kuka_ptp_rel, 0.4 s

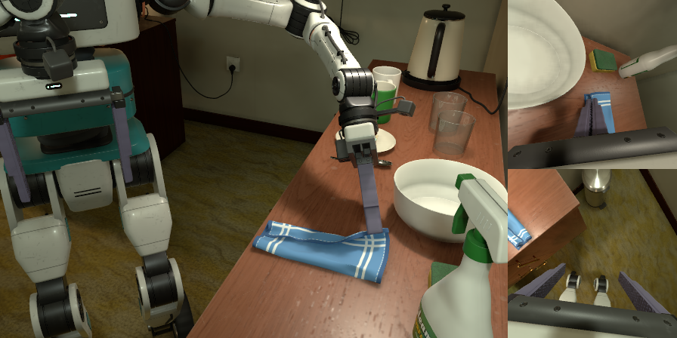R joints 92 11 -79 88 -89 101 -102, 441 3 967, 0 0 -100, 0 -100 0, 128. L joints 18 77 -30 96 78 -36 65, 555 450 838, 67 -17 -72, 55 -53 64, 2. Torso joints 329. Camera 1045 34 1315, -80 32 -51, 37 93 0

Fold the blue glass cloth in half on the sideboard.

L: PTP_REL {A1 -0.20, A2 -0.74, A3 -0.26, A4 -1.34, A5 0.75, A6 0.41, A7 -1.41}
L: GRIP(22.5)
